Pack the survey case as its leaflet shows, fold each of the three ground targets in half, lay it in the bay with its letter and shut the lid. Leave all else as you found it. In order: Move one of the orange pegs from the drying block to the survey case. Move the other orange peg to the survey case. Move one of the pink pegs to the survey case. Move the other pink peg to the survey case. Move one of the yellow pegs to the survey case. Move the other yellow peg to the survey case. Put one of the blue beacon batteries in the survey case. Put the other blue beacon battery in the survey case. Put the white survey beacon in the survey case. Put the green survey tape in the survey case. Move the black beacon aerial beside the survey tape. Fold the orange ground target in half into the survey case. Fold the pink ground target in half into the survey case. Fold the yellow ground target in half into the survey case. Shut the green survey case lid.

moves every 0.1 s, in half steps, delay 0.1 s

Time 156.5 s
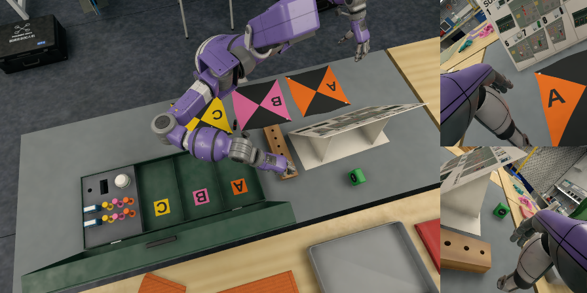C568 R550722315527595488595471487063t515508624i524586625m506586625r490540566e446697348 L644717455500600500450500586096t515512623i521394624m504394625r487393622e604692541

R535506496499494497500t500502500i500499500m500499500r501500500
R548506495499490497500t500509500i500495500m500495500r500500499
R562508493497488497500t500498500i500499500m500499500r500500501
R572510491495486496500i500501500
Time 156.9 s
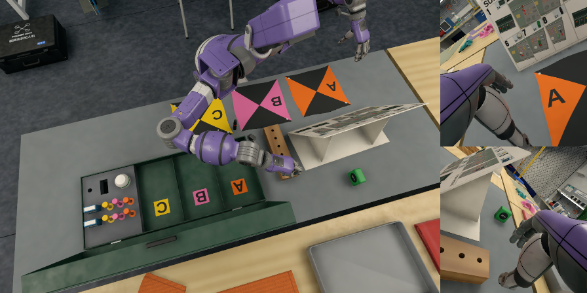C568 R560724314530595489595469494052t516515624i524581625m506582625r490540566e453698343 L644717455500600500449500586096t515512623i521394624m504394625r487393622e604692541

R574510491496486494500i500502500
R575508490496484494500
R577510489496484494500
R577512489495486496500
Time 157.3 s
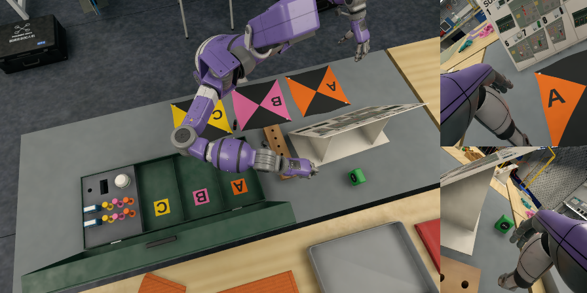C568 R576726312534593490594466505057t515511624i524583625m506583625r490540567e467700336 L644717455500600500449500586096t515512623i521394624m504394625r487393622e604692541

R577510490497486497500e570506476
R577508490498484495500e573506480
R575506490498486495500
R575508490497486497500
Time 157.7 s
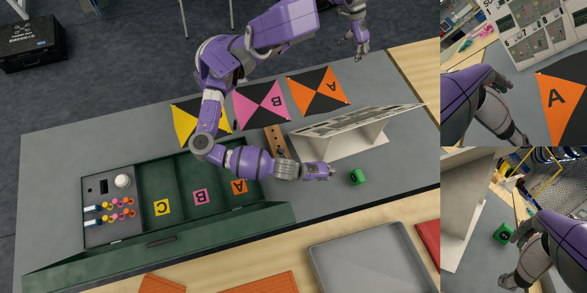C568 R590727310538592492592463515057t515511624i524583625m506583625r490540567e479701332 L644717455500600500450500586096t515512623i521394624m504394625r487393622e604693541

R575510490498486499500
R575508490498486499500
R577508490500488500500
R575506494500490500500
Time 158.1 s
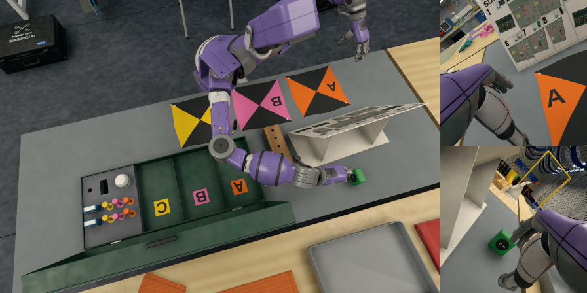C568 R608729308539592496589463525057t515511624i524583625m506583625r490540567e502704331 L644717455500600500449500586096t515512623i521394624m504394625r487393622e604692541

R576506506498494499500
R576504516498498499500e574492516
R569502518
R555498514
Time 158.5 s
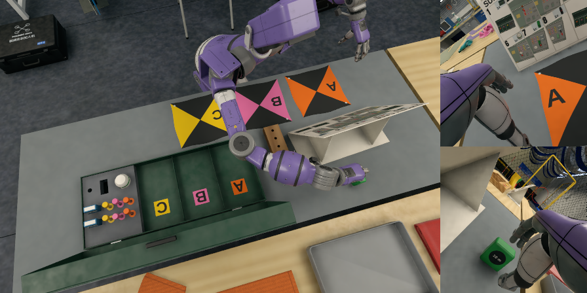C568 R622730310539592498588463528057t515511624i524583625m506583625r490540567e515704333 L644717455500600500449500586096t515512623i521394624m504394625r487393622e604692541

R541502512
R527498508
R514498504
hold
